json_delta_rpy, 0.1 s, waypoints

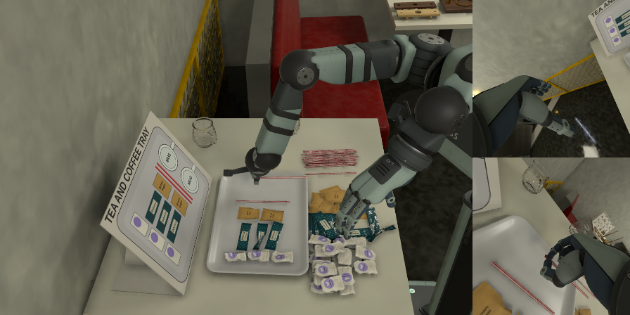R 424 -417 54, 1 -5 -100, -49 -87 4, 0, tips 15 30 90, 17 45 91, 5 37 55, -8 36 48. L 471 116 457, 0 0 -100, -100 0 0, 81, tips 13 10 103, 18 -89 104, 3 -89 105, -11 -90 102. Base. Camera 842 529 1065, -27 -70 -66, -91 42 -7

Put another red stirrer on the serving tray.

{"right": {"position": {"x": 62.7, "y": 17.7, "z": -5.7}, "rotation": {"roll": -1.3, "pitch": -0.4, "yaw": -6.5}, "thumb": {"thumb_x": 1.0, "thumb_y": 3.1, "thumb_z": -0.9}, "index": {"index_x": 0.1, "index_y": -3.5, "index_z": -1.7}, "middle": {"middle_x": 0.0, "middle_y": 0.0, "middle_z": -0.1}, "ring": {"ring_x": 0.0, "ring_y": -0.9, "ring_z": 0.9}}, "left": {"position": {"x": 0.0, "y": -0.1, "z": -0.1}}, "base": {"forward": -0.2, "left": 0.0, "turn_left": 0.0}}
